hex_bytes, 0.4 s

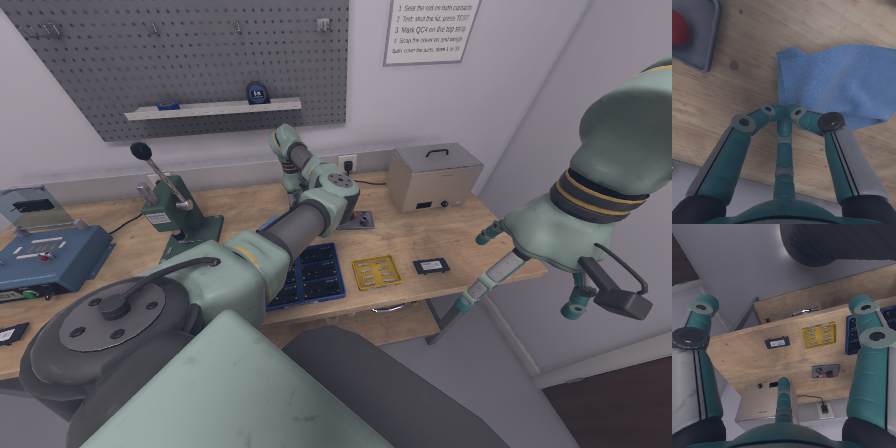R 250 300 173, 0 100 0, -83 0 56, 142, tips 0 -82 147, 71 41 147, -71 41 147. L -121 530 605, 10 99 -4, -49 2 -87, 0, tips 0 8 147, 5 -3 147, -9 -4 147. Camera 597, 0 72 70, 100 0 0

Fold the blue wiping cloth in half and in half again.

80480B7FE8008008000008008008008008008008008008006515CD9448627D48BEEC8800800800800800800800800800
